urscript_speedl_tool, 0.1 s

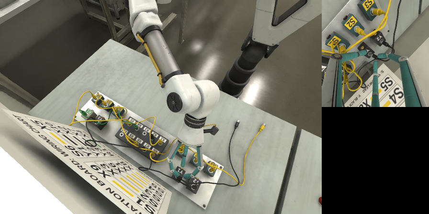R 62 590 46, -13 79 -59, -21 -61 -77, 32, tips 0 -37 200, 13 7 200, -13 8 200. Base. Camera 688, -2 89 46, 100 2 0

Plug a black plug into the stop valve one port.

speedl(in_tool([0.000, 0.005, 0.002, 0.06, -0.07, -0.22]), a=5)
rq_move(208)
set_thumb([0.000, 0.000, 0.000])
set_index([0.000, 0.000, 0.000])
set_middle([0.000, 0.000, 0.000])
set_base([0.000, 0.000, 0.00])
